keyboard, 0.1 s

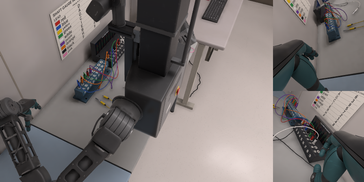R 131 997 1461, -26 96 -11, -90 -28 -32, 12, tips 18 28 106, 17 66 108, 6 44 74, -10 40 66. L -427 922 626, 0 100 0, -10 0 -100, 96, tips 15 12 123, 21 -106 124, 4 -106 125, -13 -107 122. Base. Camera 1148, 3 76 65, 100 -3 0

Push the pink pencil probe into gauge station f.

R> d6 f4 w5 i3 q3 j1 x1
